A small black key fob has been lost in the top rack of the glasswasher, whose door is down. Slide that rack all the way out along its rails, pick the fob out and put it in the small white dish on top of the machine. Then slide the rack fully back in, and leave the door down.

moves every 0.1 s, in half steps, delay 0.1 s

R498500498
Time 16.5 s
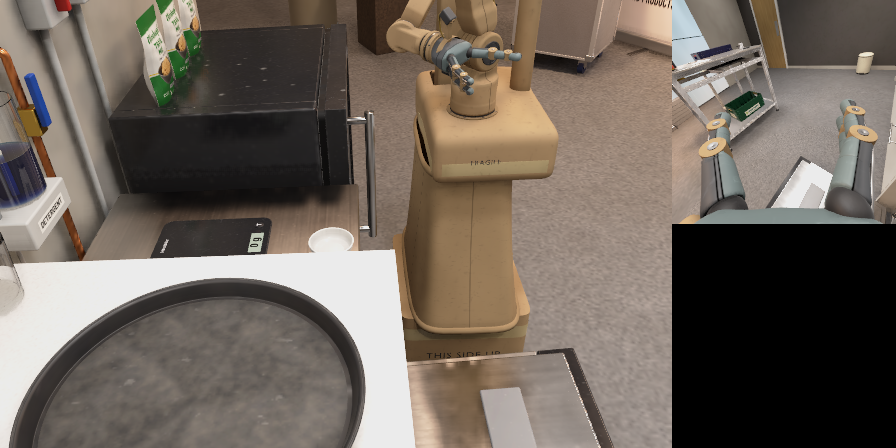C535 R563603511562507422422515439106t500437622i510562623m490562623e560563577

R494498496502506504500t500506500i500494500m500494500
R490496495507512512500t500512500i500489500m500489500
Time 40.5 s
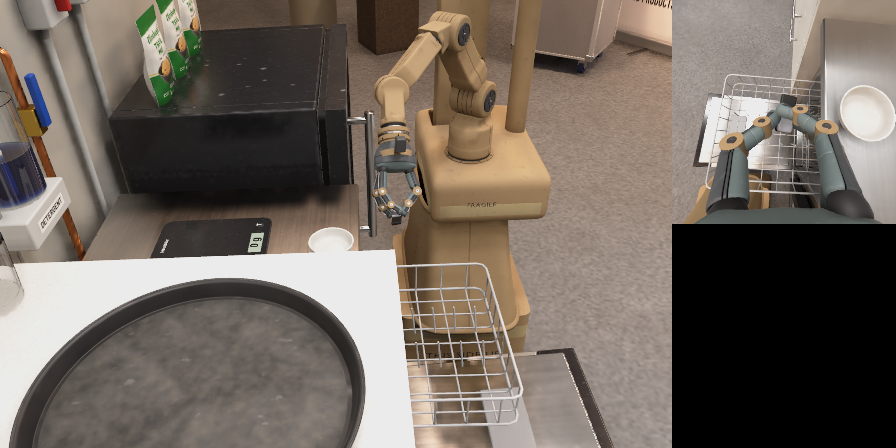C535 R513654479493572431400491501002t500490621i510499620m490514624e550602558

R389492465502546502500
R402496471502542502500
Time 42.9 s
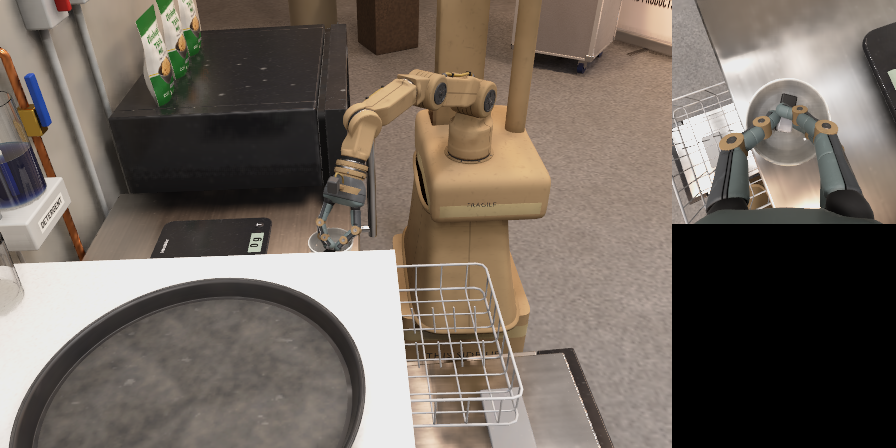C535 R489667473472580447407490534003t500489622i510499620m490514623e539624544

Rt500504499i500499500m500493498
Rt500499500i500501500m500500501
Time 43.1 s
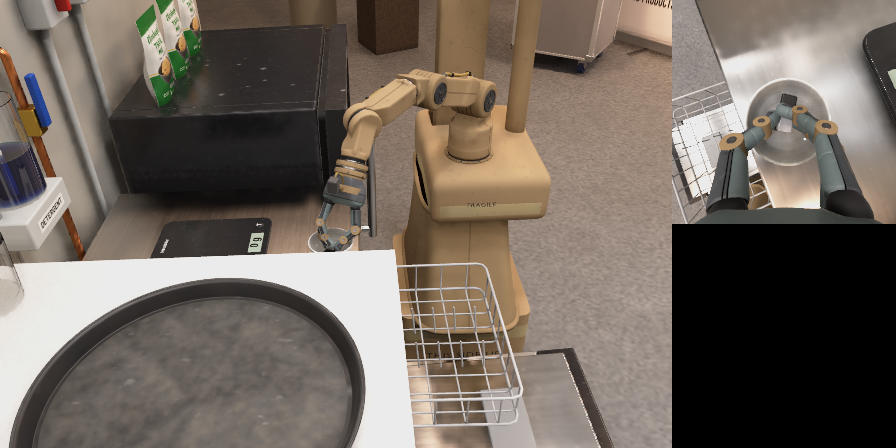C535 R489667473472580447407490534003t500489622i510499620m490514623e539624544

Rm500501500
Rt500498500i500502500m500502500
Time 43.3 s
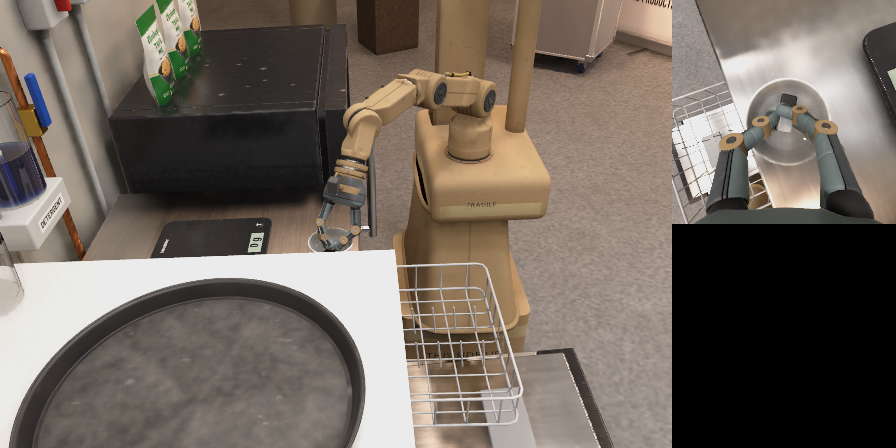C535 R489667473472580447407490534005t500488622i510499620m490515624e539624544

Rt500498500i500503500m500502499
Rt500497499i500504500m500503499
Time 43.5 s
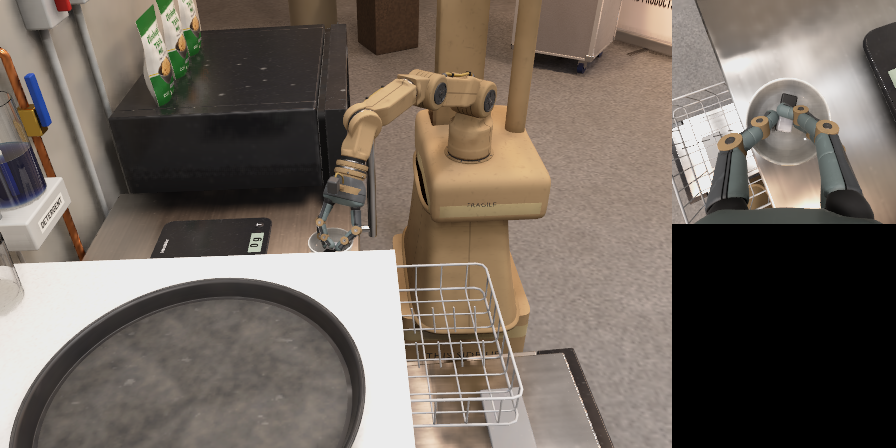C535 R489667473472580447407490534006t500487622i510500620m490516624e539624544

Rt500494500i500514502m500505500
Ri500514502m500503500
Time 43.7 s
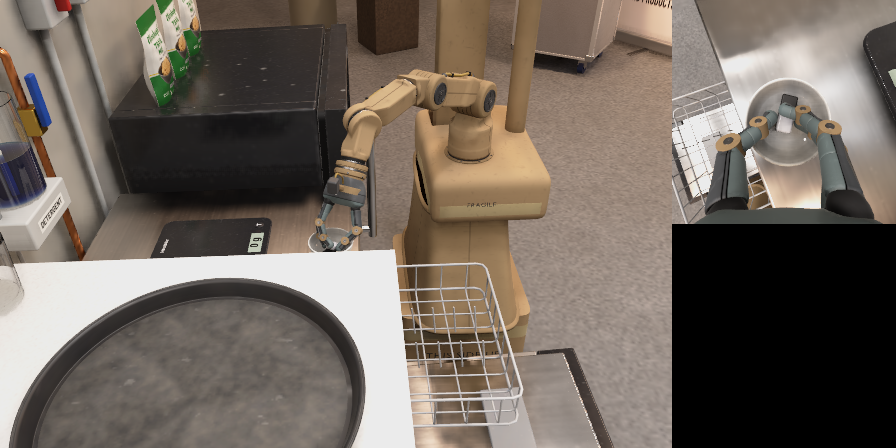C535 R489667473472580447407490534010t500486622i510503620m490517623e539624544

Rt500495500i500512502m500501500
Rt500495500i500507501
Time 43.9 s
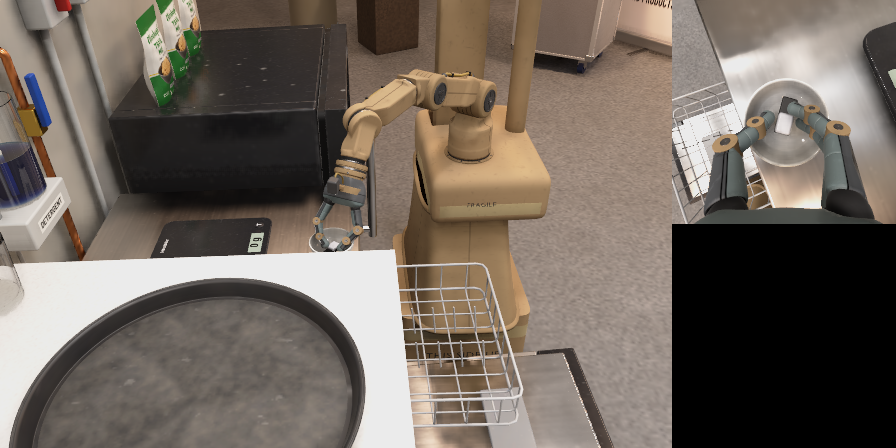C535 R489667473472580447407490534018t500483622i510512622m490518623e538624544

Ri500504501
Rt500496501
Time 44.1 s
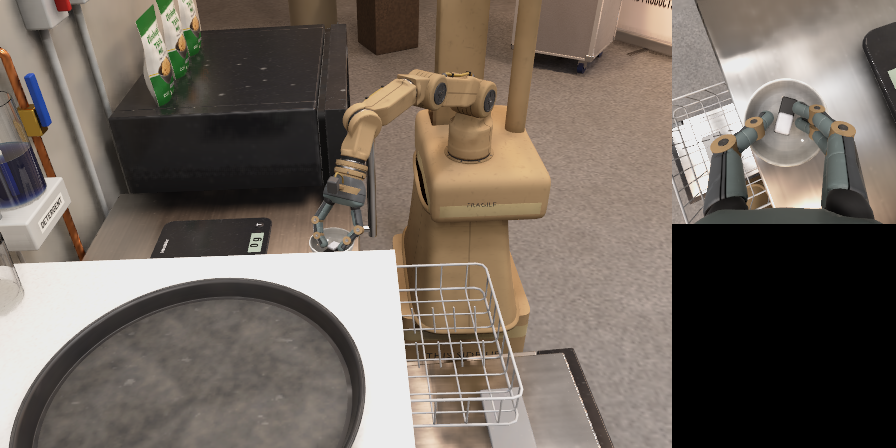C535 R489667473472580447407490534021t500482621i510516622m490518623e538624544

R500494500m500501500
R500480500498500500500
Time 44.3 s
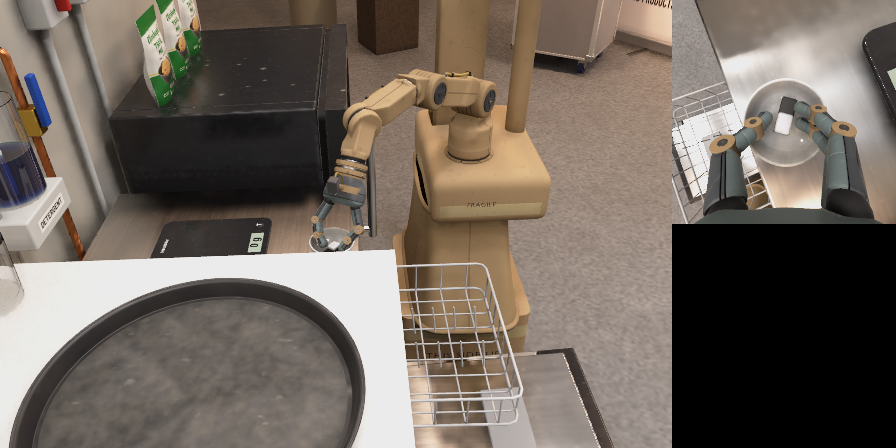C535 R489666473472580447407490534023t500480622i510517623m490518623e539624544

R500466502494500502500t500499500
R502456506490500505500t500502500m500499500
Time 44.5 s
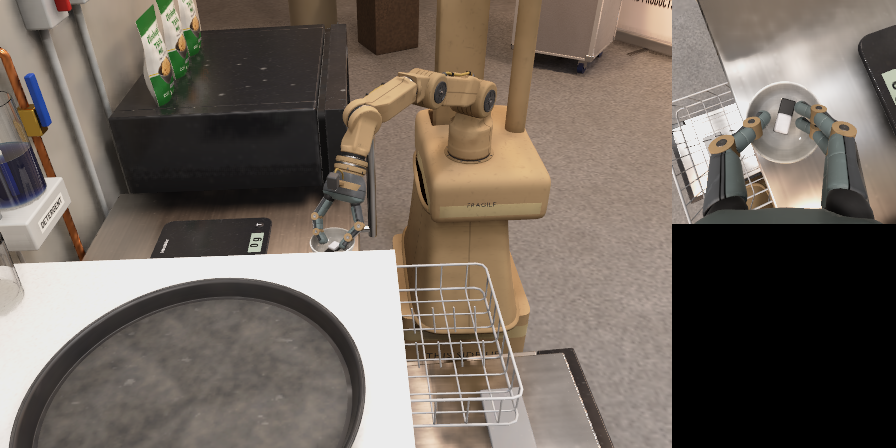C535 R489664473472579446407490534025t500479622i510517623m490518623e539624545

R503456508488500505500
R503460508490500503500t500502500
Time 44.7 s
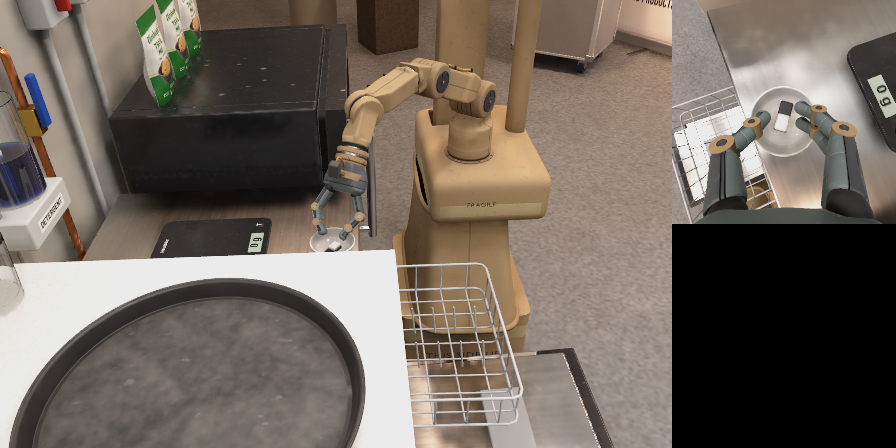C535 R489659474470576443407490535024t500480622i510517623m490518623e540619547

R502474506492500503500
R500490502
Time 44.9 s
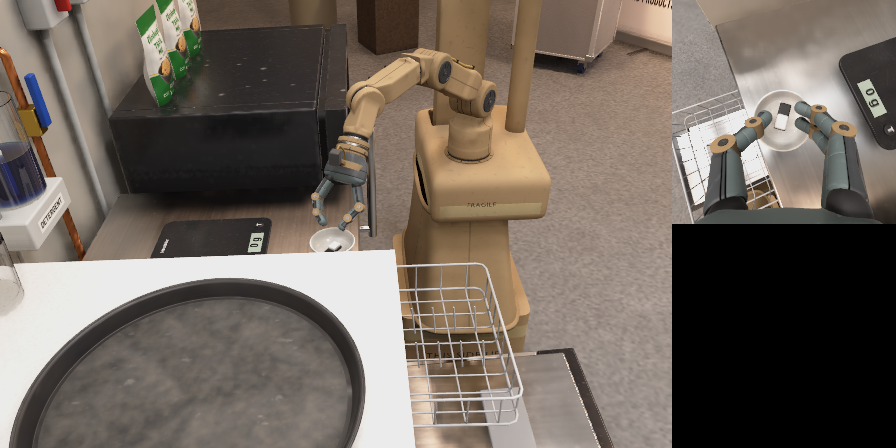C535 R490654475469574440407490535022t500481622i510517623m490518623e541615549

hold
hold
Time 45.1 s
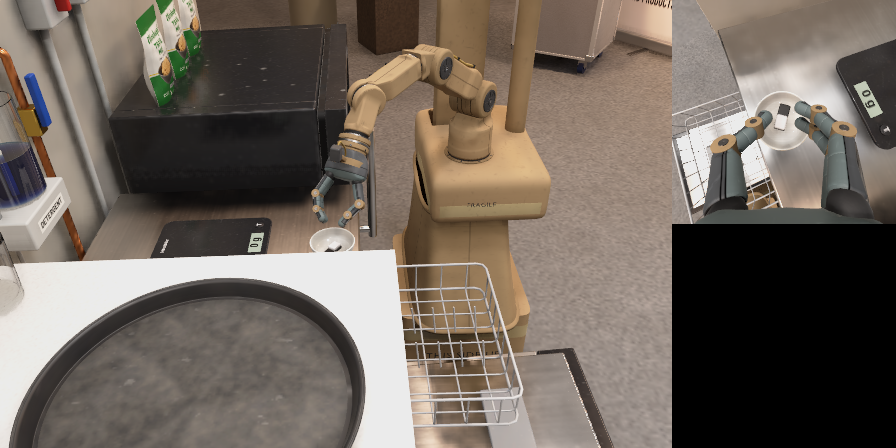C535 R490654475469573439407490535022t500481622i510517623m490517623e542614550

R504502500502500500500t500501500
R526504500508498503500t500505500i500495500m500495500
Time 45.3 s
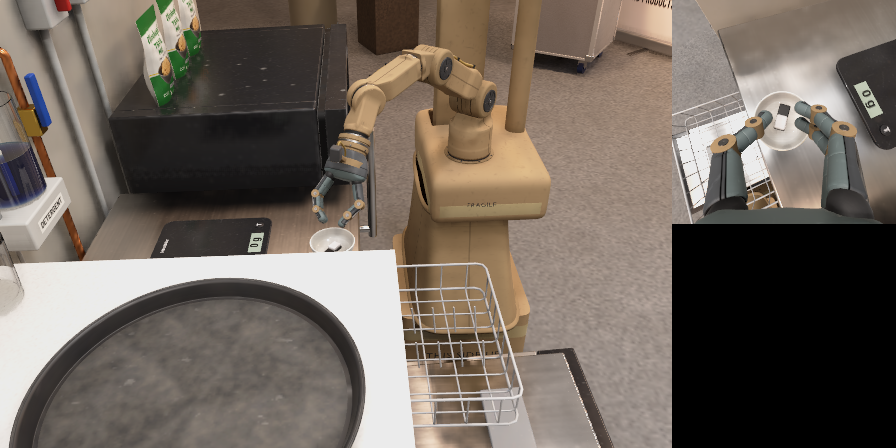C535 R490654475469573439407490535022t500481622i510517623m490517623e542614550

R554510502517498509500
R580520505523498512500t500505500i500495500m500495500
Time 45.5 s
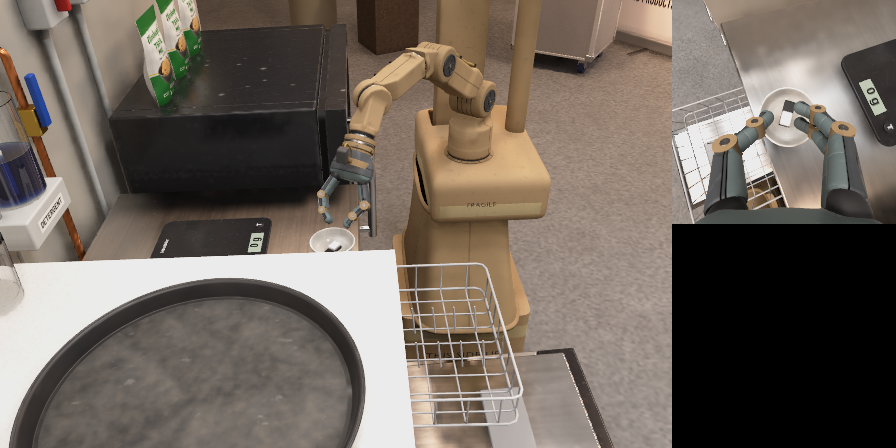C535 R494655475468575442407486534018t500483622i510515623m490515623e543612550

R598530503527496512500t500505500i500495500m500495500
R605542505525494512500t500501500i500499500m500499500
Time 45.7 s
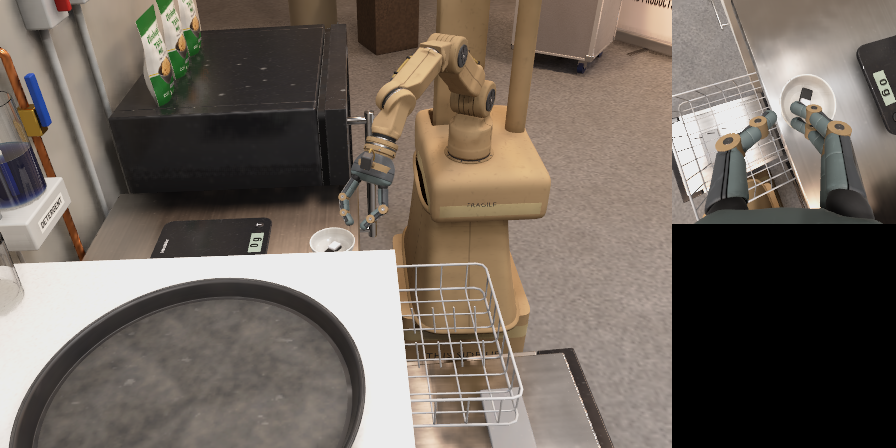C535 R503657476464578449408479532012t500486622i510513623m490513623e549608550

R605554507517496513500t500508497i500494498m500494498
R599560507509496513500t500502500i500498500m500498500
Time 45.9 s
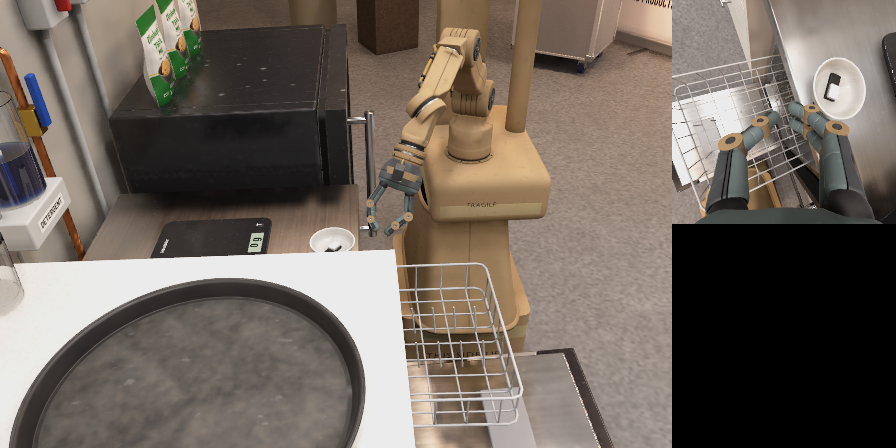C535 R518664477460580455409470527007t500489622i510510623m490511623e559604550

R591562508507496514500t500506498i500495499m500495499
R589570506507498512500t500511495i500491496m500491496
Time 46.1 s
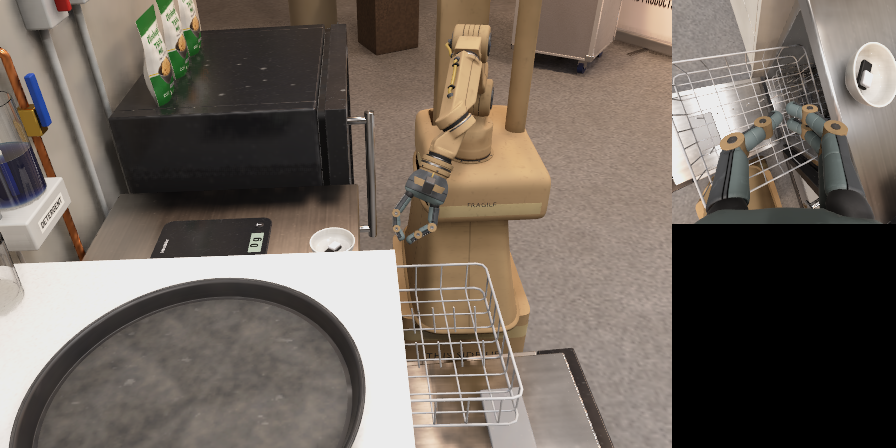C535 R528671478456578457410463525002t500492621i510508623m490508623e564604549

R591576506507498512500t500501500i500499500m500499500
R591578508505496514500t500495503i500503502m500503502
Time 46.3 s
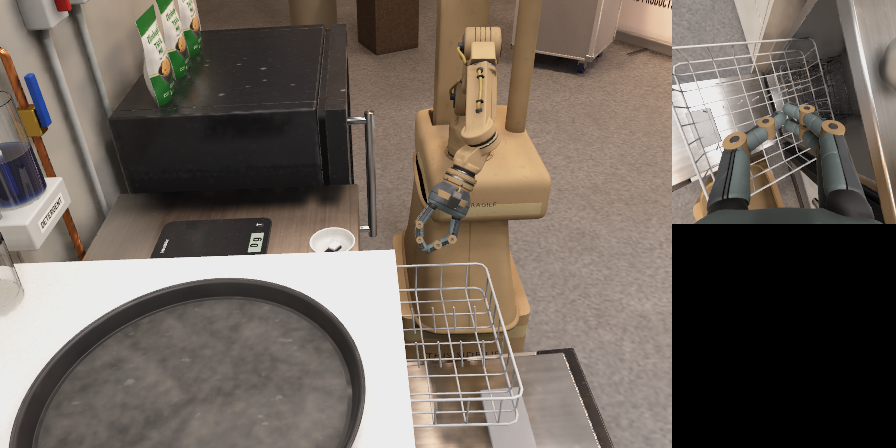C535 R536677478453578458412460524000t500497619i510504621m490504621e566604548

R591580508505498514500t500494503m500504502
R591580506507498512500
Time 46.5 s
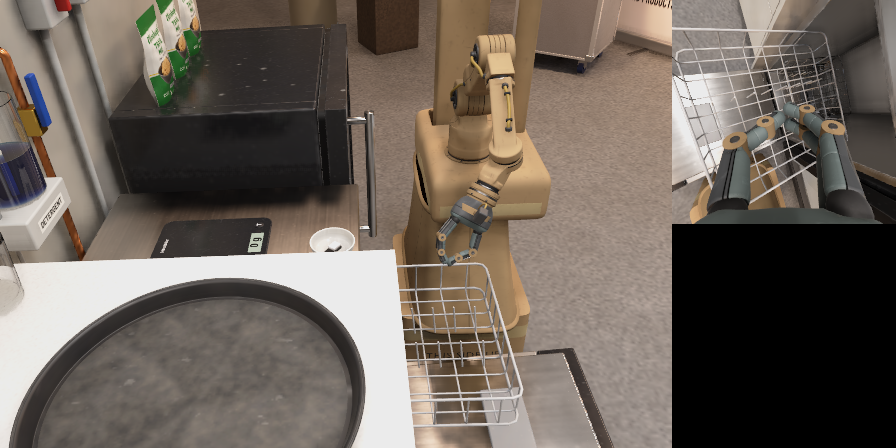C535 R546686479449575459414454522000t500493621i510507623m490507623e572607544

R591580506509498511500i500501500
R591580508509498511500
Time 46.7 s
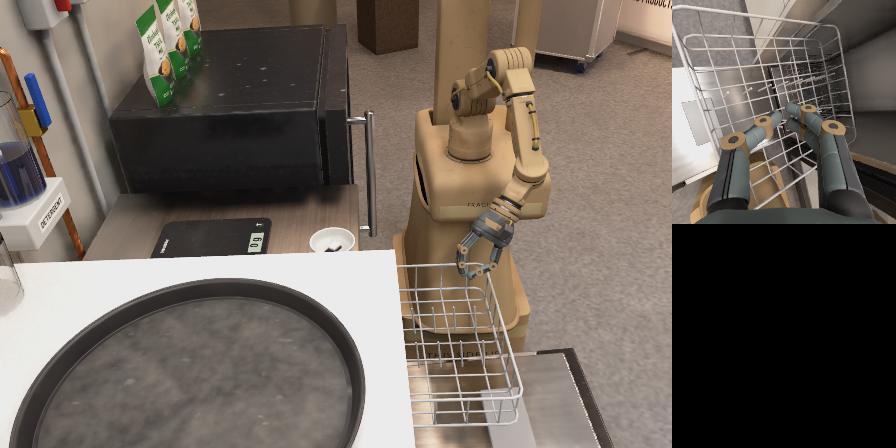C535 R556695480445574461417449520003t500491622i510508623m490508623e579613540

R591580506509500511500
R591578506509500511500
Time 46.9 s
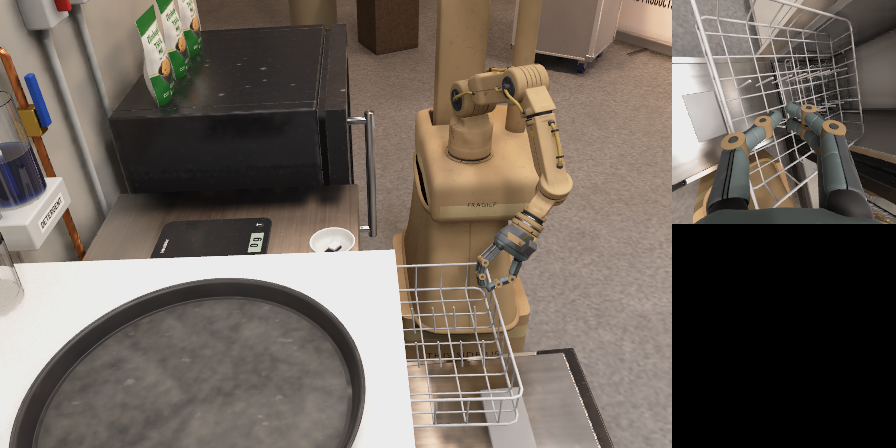C535 R567704480441572463420443518003t500491622i510508623m490508623e586621536

R587576506509498511500
R569568505509498509500
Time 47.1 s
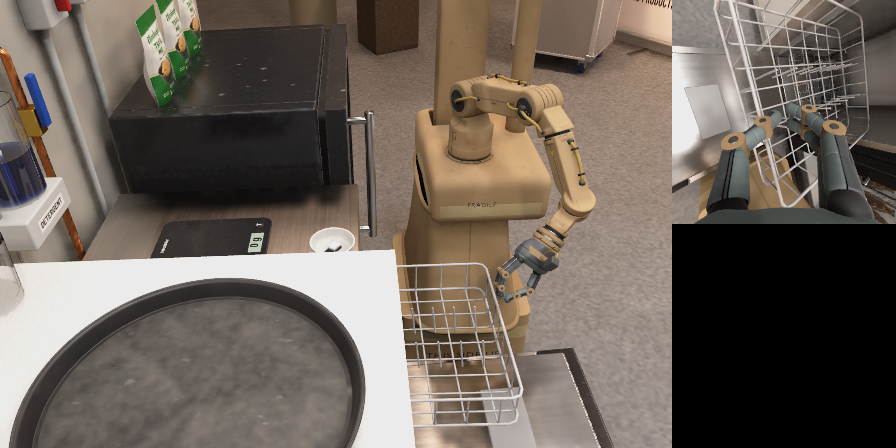C535 R579714481436569466424437516003t500491622i510508623m490508623e598637535

R548560503506500506500
R522556501
